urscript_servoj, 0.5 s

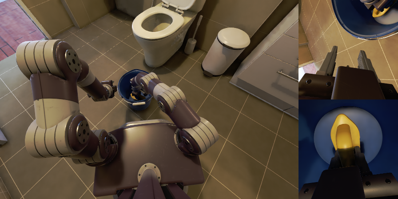R joints -28 84 16 45 0 35 -30, 496 43 69, 0 0 -100, 85 -53 1, 30. L joints 0 4 44 124 0 -35 -90, 432 190 348, 67 0 -74, -74 0 -67, 50. Torso joints 117. Camera 4 -5 972, 45 -5 -89, -10 -100 0
servoj([-0.4898, 1.4699, 0.2743, 0.7827, -0.0083, 0.6104, -0.5192]) # right
rq_move(173) # right
servoj([0.0019, 0.0741, 0.7668, 2.1723, -0.0004, -0.6065, -1.5708]) # left
rq_move(119) # left
set_torso([0.117])

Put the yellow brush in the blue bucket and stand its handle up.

servoj([-0.4910, 1.5022, 0.2639, 0.7585, -0.0084, 0.6125, -0.5178]) # right
rq_move(200) # right
